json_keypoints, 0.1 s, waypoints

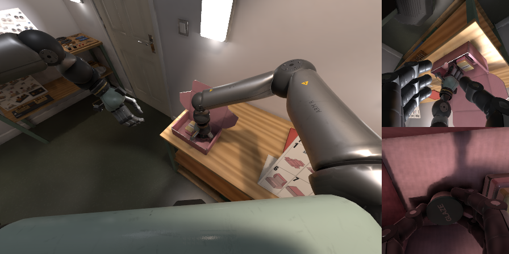R 536 -109 846, 16 -14 -98, 65 76 0, 45, tips 0 -33 145, 23 17 146, 0 30 147, -23 22 146. L 496 196 1090, -7 -50 -86, 100 1 -9, 39, tips 0 30 145, 23 -28 147, 0 -28 146, -23 -28 146. Base. Head -4 54. Camera 129 -3 1500, 58 -4 -81, -7 -100 0
{"right": {"points": [516.6, -92.2, 963.7, 514.7, -133.2, 846.4, 556.5, -83.8, 846.3], "thumb": [0.0, -32.9, 144.9], "index": [23.0, 16.8, 146.4], "middle": [0.0, 29.6, 146.6], "ring": [-23.0, 22.3, 146.4]}, "left": {"points": [504.1, 256.4, 1194.0, 525.2, 196.6, 1087.9, 465.9, 196.2, 1093.1], "thumb": [0.0, 29.6, 144.7], "index": [23.0, -27.7, 146.7], "middle": [0.0, -27.6, 146.2], "ring": [-23.0, -27.8, 146.5]}, "base": [0.0, 0.0, 0.000], "head": [-0.068, 0.941]}

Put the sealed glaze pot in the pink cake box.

{"right": {"points": [516.5, -94.2, 964.0, 519.1, -130.0, 846.7, 551.9, -91.2, 846.6], "thumb": [0.0, -22.6, 143.1], "index": [23.0, 12.7, 145.3], "middle": [0.0, 23.5, 145.5], "ring": [-23.0, 16.1, 145.4]}, "left": {"points": [504.2, 256.1, 1194.2, 524.9, 196.5, 1087.9, 466.1, 196.1, 1093.1], "thumb": [0.0, 29.7, 144.6], "index": [23.0, -27.8, 146.6], "middle": [0.0, -27.7, 146.2], "ring": [-23.0, -27.9, 146.4]}, "base": [-0.1, -0.8, 0.001], "head": [-0.055, 0.938]}
